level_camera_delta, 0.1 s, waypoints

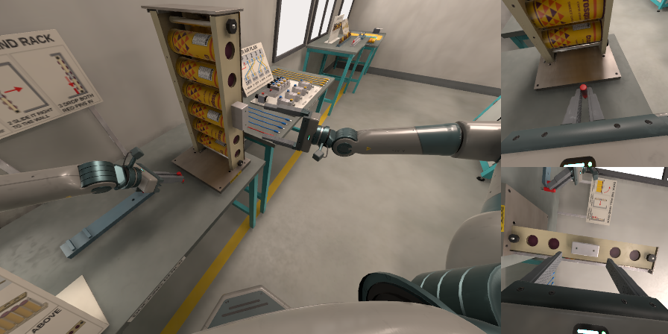R 59 327 516, -91 0 42, 0 -100 0, 110. L -290 519 423, 40 72 57, 82 0 -57, 14. Base. Camera 623, 0 73 68, 100 0 0

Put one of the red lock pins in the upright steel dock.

R499501500500499499500 L580508523501499499493 B500500499
